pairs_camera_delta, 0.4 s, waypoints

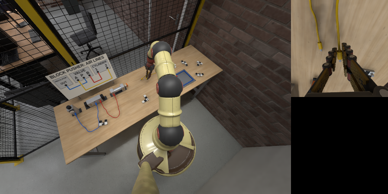R 26 -229 1188, -11 57 81, 76 58 -30, 13. Base. Camera 1036, 0 -47 -88

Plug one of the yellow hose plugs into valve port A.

position x=-9 y=-123 z=-109 grip=-7 | base forward=+0 left=+0 turn_left=+0.0
